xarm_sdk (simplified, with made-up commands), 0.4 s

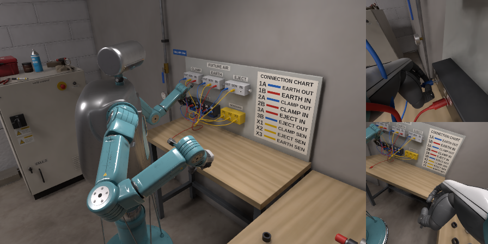R 312 -352 230, -18 39 -91, 91 42 0, 9, tips 18 30 106, 18 65 108, 6 43 74. L 486 613 124, 50 18 -85, 50 -86 11, 1, tips 17 -35 106, 18 -56 109, 7 -45 63. Base. Camera 116 -1127 790, 17 90 -41, 97 -22 -6
right.set_servo_cartesian([311.6, -351.6, 230.1, 179.8, -25.1, 114.9])
right.set_gripper_position(82)
right.move_thumb(17.7, 29.8, 106.3)
right.move_index(17.9, 64.7, 108.1)
right.move_middle(6.0, 43.5, 73.7)
left.set_servo_cartesian([486.1, 613.1, 124.1, 172.6, -31.2, 34.1])
left.set_gripper_position(6)
left.move_thumb(16.8, -34.9, 106.2)
left.move_index(18.4, -56.2, 108.5)
left.move_middle(6.5, -44.9, 63.2)
base.move(0.0, 0.0, 0.0)

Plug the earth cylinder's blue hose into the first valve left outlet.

right.set_servo_cartesian([312.0, -351.5, 230.0, 179.8, -25.1, 114.9])
right.set_gripper_position(86)
right.move_thumb(17.8, 29.8, 106.3)
right.move_index(17.1, 65.2, 108.2)
right.move_middle(5.7, 43.8, 73.6)
left.set_servo_cartesian([491.9, 613.8, 124.7, 172.6, -31.2, 34.0])
left.set_gripper_position(1)
left.move_thumb(21.0, -59.5, 90.0)
left.move_index(24.4, -32.7, 89.9)
left.move_middle(6.5, -44.7, 62.6)
